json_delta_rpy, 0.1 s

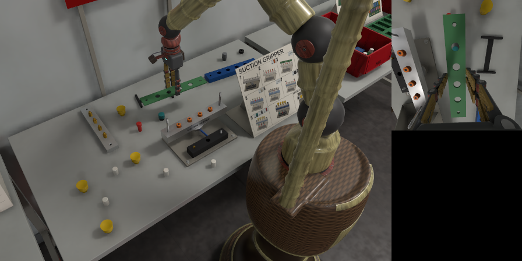R 633 55 151, 1 -1 -100, 97 -24 1, 49. Base. Camera -210 732 1018, 50 -47 -72, -69 -72 -1

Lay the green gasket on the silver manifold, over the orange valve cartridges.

{"arm": {"position": {"x": -20.9, "y": 3.9, "z": 11.5}, "rotation": {"roll": 0.0, "pitch": -0.2, "yaw": 0.8}, "grip": 0.33}}
